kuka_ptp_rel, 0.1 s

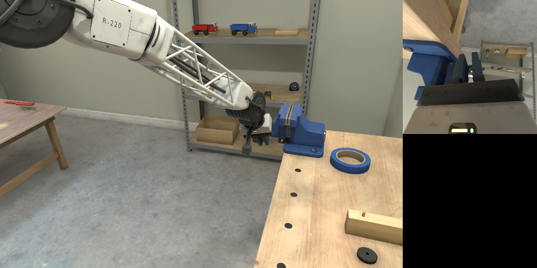R joints -23 15 37 76 -5 22 -22, 952 380 922, 49 17 -85, -69 68 -26, 12. Camera 436 -349 1425, 33 82 -47, 91 -40 -6

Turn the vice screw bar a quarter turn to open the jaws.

PTP_REL {A1 -0.04, A2 0.19, A3 -0.37, A4 -0.27, A5 -0.72, A6 1.47, A7 0.36}
GRIP(0.0)
